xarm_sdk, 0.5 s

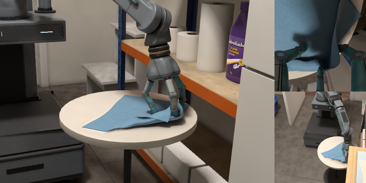R 725 355 492, 24 13 -96, 64 73 26, 73, tips 0 -44 147, 39 22 147, -38 22 147. Camera 1645 -152 896, -87 38 -32, 39 92 3
arm.set_servo_cartesian([724.8, 354.6, 491.9, 165.0, 5.4, 137.4])
arm.set_gripper_position(436)
arm.move_thumb(0.0, -44.4, 146.6)
arm.move_index(38.7, 22.2, 146.7)
arm.move_middle(-38.2, 22.3, 146.7)

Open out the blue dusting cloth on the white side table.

arm.set_servo_cartesian([722.9, 350.4, 546.1, 165.2, 5.1, 133.9])
arm.set_gripper_position(439)
arm.move_thumb(0.0, -45.1, 146.6)
arm.move_index(38.5, 22.9, 146.8)
arm.move_middle(-38.7, 22.8, 146.8)
